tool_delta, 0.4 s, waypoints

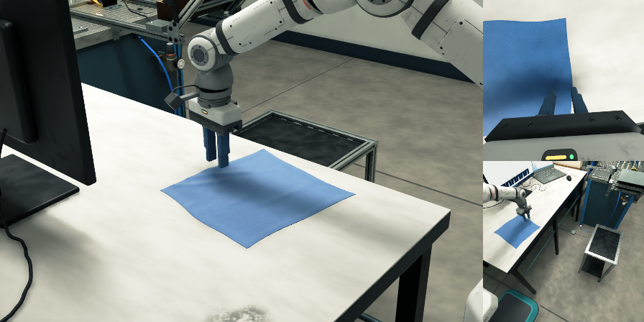R -68 584 1137, 0 100 -1, -64 0 77, 29. Camera 616, -2 46 89, 100 3 0

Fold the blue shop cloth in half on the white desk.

R499499518
